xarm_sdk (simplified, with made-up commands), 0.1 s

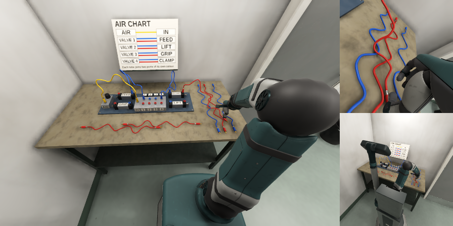R 511 -191 901, -8 -7 -99, 96 -29 -5, 17, tips 17 24 106, 17 70 108, 6 43 74. Base. Head 0 49. Camera 18 172 1473, 66 0 -75, -1 -100 0
arm.set_servo_cartesian([511.0, -190.6, 901.5, -177.0, 5.1, 73.5])
arm.set_gripper_position(154)
arm.move_thumb(16.8, 24.1, 106.4)
arm.move_index(16.9, 69.7, 107.9)
arm.move_middle(6.4, 43.3, 73.9)
base.move(0.0, 0.0, 0.0)
head.move(-0.4, 48.6)

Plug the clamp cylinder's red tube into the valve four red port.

arm.set_servo_cartesian([501.4, -207.0, 884.4, -175.1, 4.1, 69.7])
arm.set_gripper_position(159)
arm.move_thumb(16.9, 23.6, 106.4)
arm.move_index(16.5, 70.1, 107.8)
arm.move_middle(6.4, 43.7, 73.8)
head.move(-0.5, 48.6)
